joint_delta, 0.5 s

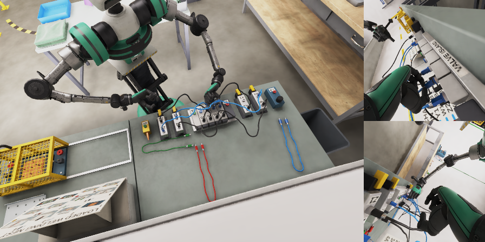R joints 4 87 -43 135 40 13 -67, 368 -127 181, 91 33 -26, -35 94 0, 12, tips 17 28 107, 17 66 108, 6 43 74, -10 40 66, -21 39 59. L joints 49 44 -74 70 -3 41 -27, 589 115 99, 88 -45 -12, 45 89 -1, 0, tips 18 -38 106, 19 -54 108, 7 -45 63, -10 -43 56, -22 -42 51. Torso joints 335. Base. Camera 900 -344 992, -38 26 -89, 69 71 -9

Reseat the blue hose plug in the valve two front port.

R508495497497484495519499t500500500i500500501m500500500r500500500l500500500 L490482498467498512491500t502483490i503515490m500501501r500500500l501501501 B500500500
